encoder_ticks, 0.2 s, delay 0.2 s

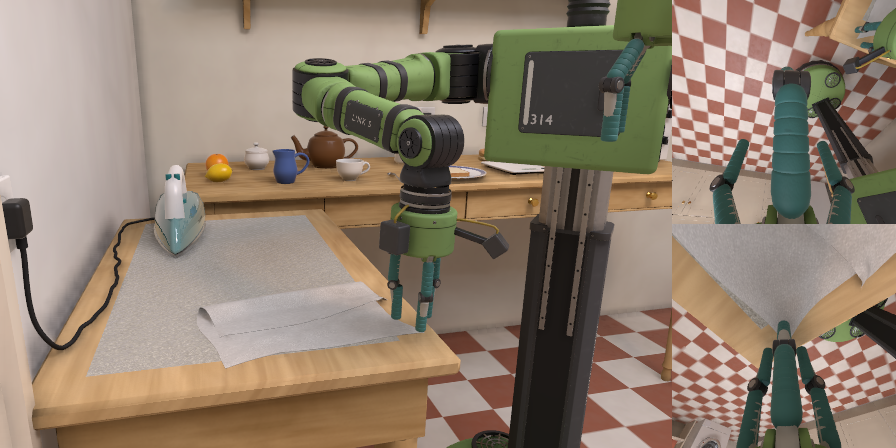R joints 85 32 -99 99 83 -81 117, 470 -114 28, 1 -4 -100, -75 -66 2, 36. L joints 110 31 -88 89 -73 102 -120, 484 121 275, 0 0 -100, 0 -100 0, 102. Torso joints 723. Camera 1079 130 328, -83 -50 -26, -52 85 1
3015,2411,919,3175,2989,1130,3377,36,3300,2397,1047,3059,1221,3213,687,102,723

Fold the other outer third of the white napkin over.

3008,2410,917,3177,2981,1135,3394,36,3300,2396,1047,3058,1221,3213,687,102,723
